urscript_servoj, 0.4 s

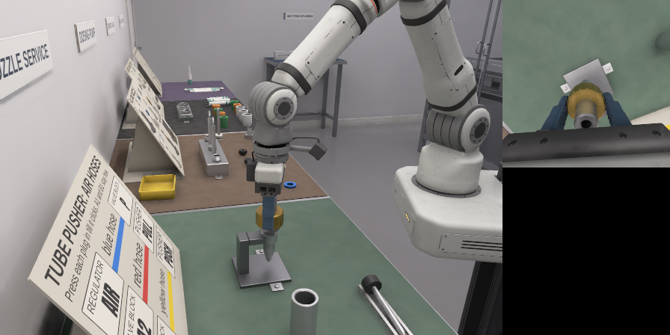R joints -36 30 102 0 47 -144, 488 316 128, 0 0 -100, 0 100 0, 53. Torso joints 539. Base. Camera 425 1010 508, 13 -92 -37, -99 -14 0
servoj([-0.6369, 0.5240, 1.7878, -0.0004, 0.8271, -2.5047])
rq_move(133)
set_torso([0.539])
set_base([0.000, 0.000, 0.0000])

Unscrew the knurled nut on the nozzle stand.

servoj([-0.6371, 0.5245, 1.7876, -0.0009, 0.8267, -2.1841])
rq_move(98)
